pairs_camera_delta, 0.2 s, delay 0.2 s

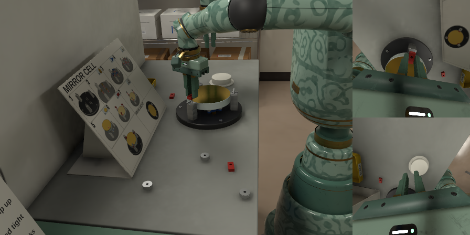R 135 -291 1413, 8 88 48, 95 -22 24, 16. L 50 -78 1138, 8 88 48, -74 -27 61, 15. Base. Camera 587, -8 -88 -48

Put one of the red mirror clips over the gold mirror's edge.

R: position x=+0 y=+0 z=+0 rotation rx=+0.0 ry=+0.1 rz=-0.1 | L: position x=+0 y=+8 z=+5 grip=-15 | base forward=+0 left=+0 turn_left=+0.0
